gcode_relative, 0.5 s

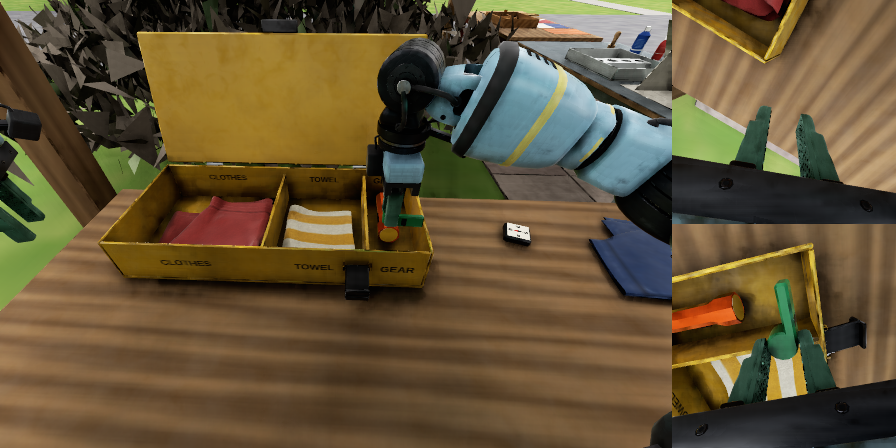R 558 -198 150, 0 0 -100, -96 27 0, 28. L 608 318 192, 17 0 -99, -99 0 -17, 25. Base. Head -14 42. Camera 213 -20 462, 72 -18 -67, -24 -97 0

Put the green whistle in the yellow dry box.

T1 G91 G1 X-4.3 Y-1.0 Z-43.0 A0.8 B3.2 C0.0 S17.7
